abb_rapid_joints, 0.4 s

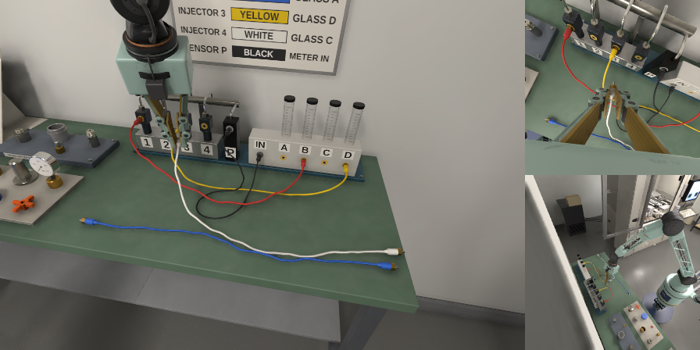R joints 35 32 108 27 32 -73, 721 -386 152, 29 8 -95, 27 -96 0, 12. Torso joints 129. Base. Camera 160 -681 508, 78 11 -61, 16 -99 3
MoveAbsJ [35.0,32.1,107.6,26.9,31.7,-72.9], vmax, fine, tool0;
g_MoveTo 12.4;
Set_torso [129.2];
Set_base [0.0,0.0,0.0];

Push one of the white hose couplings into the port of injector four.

MoveAbsJ [32.6,35.2,101.6,19.8,29.7,-50.0], vmax, fine, tool0;
g_MoveTo 0.0;
Set_base [-0.1,-0.1,0.0];
